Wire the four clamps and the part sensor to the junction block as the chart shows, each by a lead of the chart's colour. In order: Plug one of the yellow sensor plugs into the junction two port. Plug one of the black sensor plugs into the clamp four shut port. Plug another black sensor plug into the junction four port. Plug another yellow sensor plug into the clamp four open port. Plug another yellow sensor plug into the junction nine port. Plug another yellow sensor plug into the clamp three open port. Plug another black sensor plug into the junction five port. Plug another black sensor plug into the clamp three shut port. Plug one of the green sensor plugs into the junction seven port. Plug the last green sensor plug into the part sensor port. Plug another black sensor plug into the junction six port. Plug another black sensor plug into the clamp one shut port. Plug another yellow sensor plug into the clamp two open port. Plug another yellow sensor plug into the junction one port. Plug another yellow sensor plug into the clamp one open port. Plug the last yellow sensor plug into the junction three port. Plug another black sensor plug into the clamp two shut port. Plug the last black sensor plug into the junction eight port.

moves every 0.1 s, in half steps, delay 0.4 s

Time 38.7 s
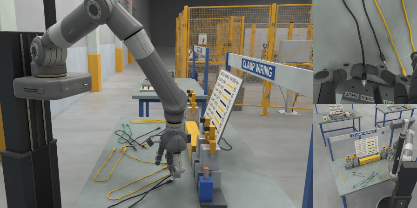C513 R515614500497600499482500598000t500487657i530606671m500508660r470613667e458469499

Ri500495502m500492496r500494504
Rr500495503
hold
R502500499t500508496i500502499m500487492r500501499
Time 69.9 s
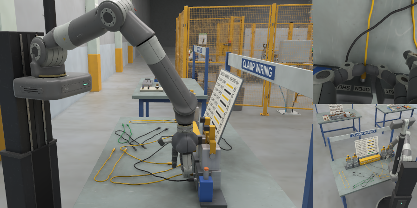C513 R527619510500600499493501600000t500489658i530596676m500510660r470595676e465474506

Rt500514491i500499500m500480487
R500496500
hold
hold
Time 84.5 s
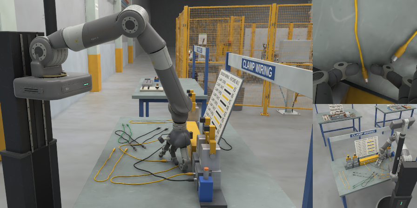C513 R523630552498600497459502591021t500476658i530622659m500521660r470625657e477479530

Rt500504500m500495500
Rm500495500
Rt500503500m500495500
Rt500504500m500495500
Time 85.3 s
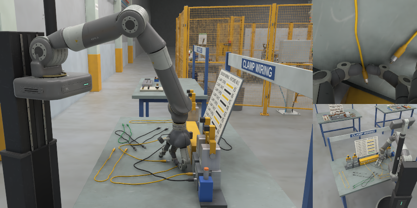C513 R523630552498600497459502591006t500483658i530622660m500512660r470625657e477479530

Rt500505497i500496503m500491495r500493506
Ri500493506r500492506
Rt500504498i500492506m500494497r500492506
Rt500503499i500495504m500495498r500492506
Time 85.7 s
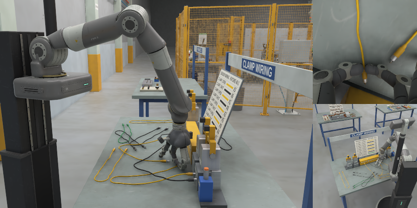C513 R523630552498600497459502591002t500485658i530621660m500510660r470624657e477479530

Ri500496503r500492506
Ri500497502r500492505
hold
hold
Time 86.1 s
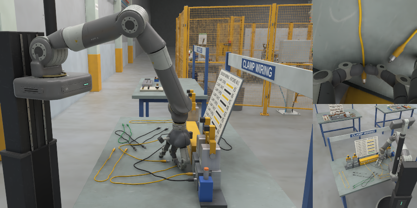C513 R523630552498600498459501591000t500485658i530617664m500508660r470617663e477479529

hold
Rt500504498m500495497r500495504
R503502497i500499501m500494497r500494504
Rt500505497i500497502m500493496r500492505
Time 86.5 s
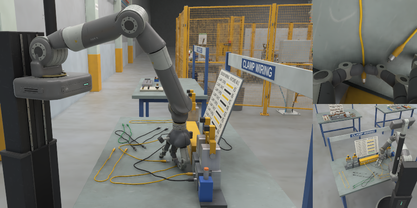C513 R523629552498600499459500591000t500485658i530614666m500508660r470613665e477479528

Ri500496503m500492496r500492505
R501504497
R498500494497500503500i500494504r500492505
R485490487501500517500
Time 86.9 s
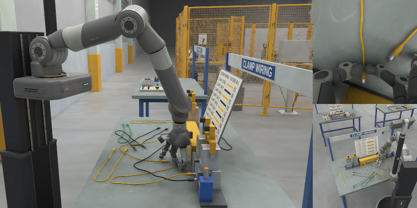C513 R523629552497600499459500591000t500486658i530614666m500508660r470612666e477479528

R469482479503498527500r500492505
R454476474503498523500i500496502r500492505
R448474475502500514500t500505497i500496503r500491504
R464462483501504506500t500505498i500495503m500493496r500493504
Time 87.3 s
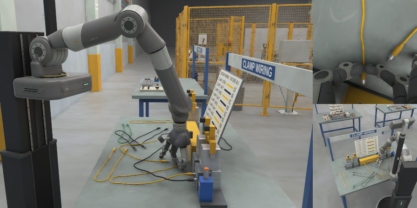C513 R522629552494600500459498591000t500486658i530610669m500507660r470609669e476480525

R484452498499512498500i500497502r500495502
R496444521495528489500i500501499m500492495
R507454541492540482500t500505497i500501499
R524492551491542480500
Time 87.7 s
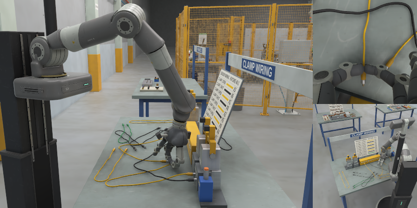C513 R513623546480598502459490591000t500486658i530606672m500507660r470598675e473476519

R539524544491536484500i500497501
R541532524494522492500
R532522508498508494500i500496502
R513510501i500495502
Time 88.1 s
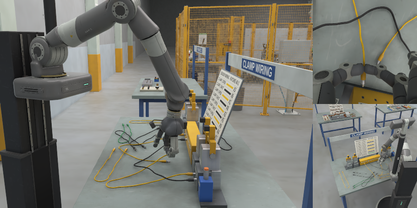C513 R513613552491600501481497598000t500486658i530604672m500507660r470594676e471464529

hold
R500500500i500496502
hold
hold
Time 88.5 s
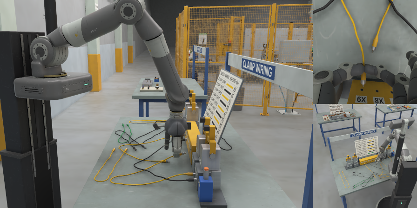C513 R521619557497600498495501600000t500486658i530600674m500507660r470594676e475468536

hold
hold
hold
hold
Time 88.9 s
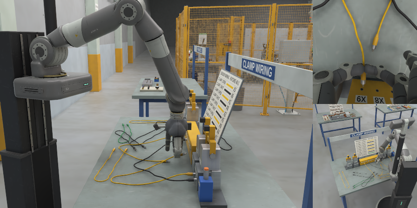C513 R521619557498600498495501600000t500486658i530595676m500507660r470594676e475468536

hold
hold
Rt500506497i500501499m500490495r500502500
R504502498t500510494i500503498m500485490r500504498
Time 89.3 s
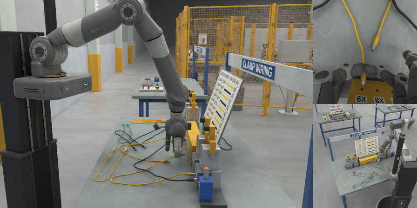C513 R521619557498600498494501600000t500486658i530595676m500507660r470594676e474468536

R508504499t500513492i500502499m500480486r500502499
R510506498i500501500r500499500
R510506498t500513492i500499501
R510504498i500498501m500479486r500498501
R509502500i500498501
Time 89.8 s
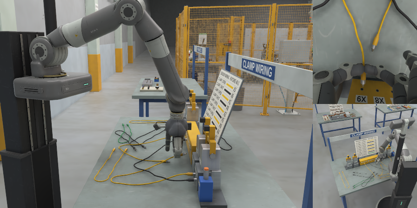C513 R522620557498600498494501600000t500487658i530597675m500507660r470597675e475469536

R509502500
R509502500
R507502501
R506502499
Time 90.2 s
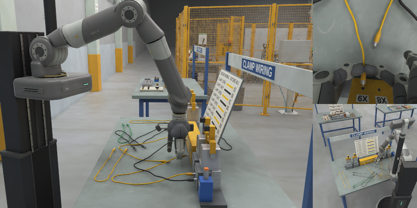C513 R524621556497600498494501600000t500487658i530596676m500507661r470596676e476471535

R506502499
R506500499
hold
R505496502
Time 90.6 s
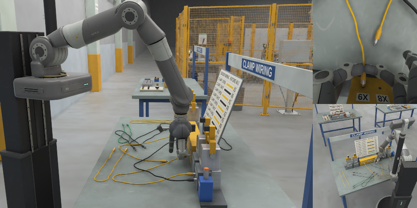C513 R526621557497600499494501600000t500487658i530595676m500507661r470595676e476472535

R505492502501500497500
R504490505500500496500
R504490505
R506490504500498496500t500514491i500499500m500479485
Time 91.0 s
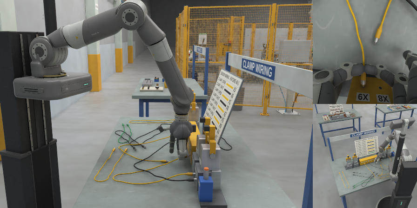C513 R526621556497600498494501600000t500487658i530595676m500507661r470595676e476472535

R506490504
R506488504500498496500
R509488505
R510492502
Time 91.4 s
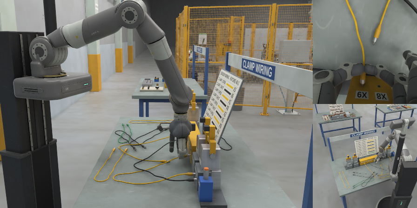C513 R526620557499600499495501600000t500487659i530595676m500507661r470595676e476470536

R514494503
R518494501
R520492500
R522492501
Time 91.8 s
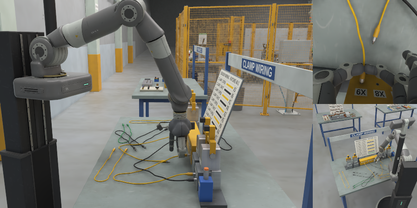C513 R526619558501600499494501600000t500486659i530594677m500507661r470595676e475469536

R520494500
R518494501500498496500
hold
R516494502
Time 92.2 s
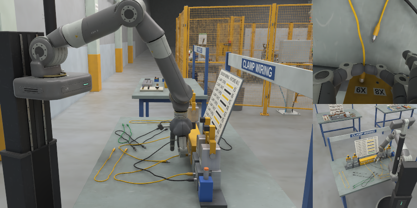C513 R527619558500600499494501600000t500486659i530594677m500507661r470595676e475470536

R512496502
R507496501
R503496501
hold
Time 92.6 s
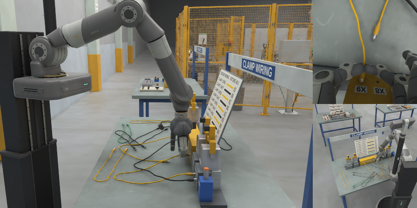C513 R527619558501600499494501600000t500486659i530594677m500507661r470595676e475470536

hold
Rt500514491i500503499m500480486r500502499
Rt500507494i500514493m500490492r500513493
Rt500499498i500524486m500503497r500523486
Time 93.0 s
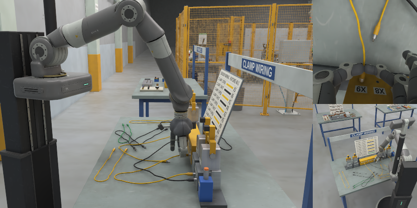C513 R527619558501600499493501600000t500486659i530594677m500507661r470595676e475469536

Rt500495499i500521486m500509499r500521487
Ri500517487m500510500r500515490
Rt500496499i500509492m500507501r500510492
Rt500498500m500502501
hold
